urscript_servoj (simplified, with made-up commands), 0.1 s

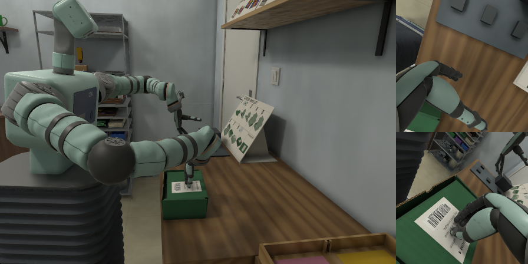R joints 68 50 -63 92 131 -77 -31, 461 -87 879, -10 1 -99, -18 98 2, 10, tips 12 28 104, 18 50 106, 4 53 106. L joints 58 80 -49 134 89 -89 -93, 472 243 972, 89 -16 -42, 42 -7 91, 81, tips 13 11 103, 17 -87 105, 4 -90 105. Torso joints 230. Camera 490 -896 1276, 0 96 -27, 100 1 2
right: servoj([1.1908, 0.8704, -1.0913, 1.6102, 2.2792, -1.3412, -0.5437])
right: rq_move(223)
right: set_thumb([0.012, 0.028, 0.104])
right: set_index([0.018, 0.050, 0.106])
right: set_middle([0.004, 0.053, 0.106])
left: servoj([1.0120, 1.3881, -0.8553, 2.3458, 1.5569, -1.5611, -1.6157])
left: rq_move(0)
left: set_thumb([0.013, 0.011, 0.103])
left: set_index([0.017, -0.087, 0.105])
left: set_middle([0.004, -0.090, 0.105])
set_torso([0.230])

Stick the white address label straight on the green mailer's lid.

right: servoj([1.1735, 0.8924, -1.0938, 1.6440, 2.2752, -1.3385, -0.5373])
right: rq_move(214)
right: set_thumb([0.013, 0.028, 0.104])
right: set_middle([0.004, 0.057, 0.108])
left: servoj([1.0143, 1.3869, -0.8558, 2.3451, 1.5586, -1.5634, -1.6145])
left: set_index([0.017, -0.089, 0.104])
